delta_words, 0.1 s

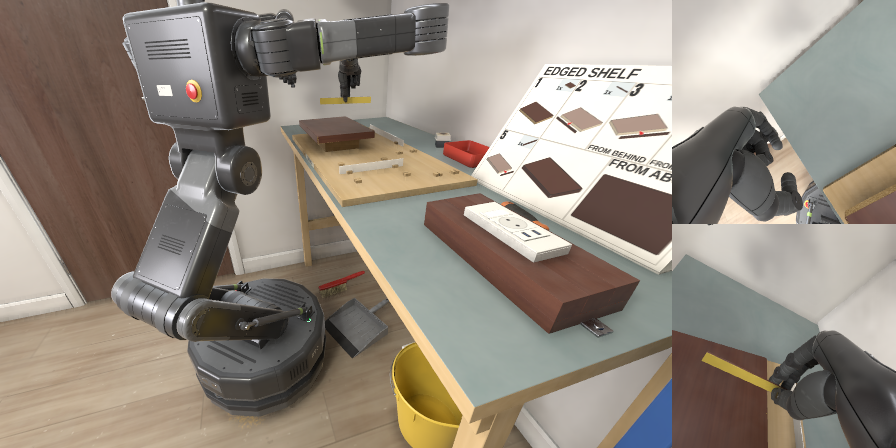R 31 135 1183, 1 99 15, 6 -16 99, 0, tips 15 40 124, 25 51 125, 6 54 125, -10 43 56, -22 42 51. L -175 104 1345, 10 91 -41, 23 -42 -88, 18, tips 17 -24 107, 17 -70 108, 6 -43 74, -10 -40 66, -21 -39 60. Base. Camera 1147, -1 49 87, 100 3 0

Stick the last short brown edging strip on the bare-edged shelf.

R left 34 down 10 away 42 tipaway 4 ccw 6t503511496i498494498m500496498r500500500l500500500 L right 5 up 1 near 7 tipnear 7t500500500i501500500m500500500r500500500l500500500 B500500500
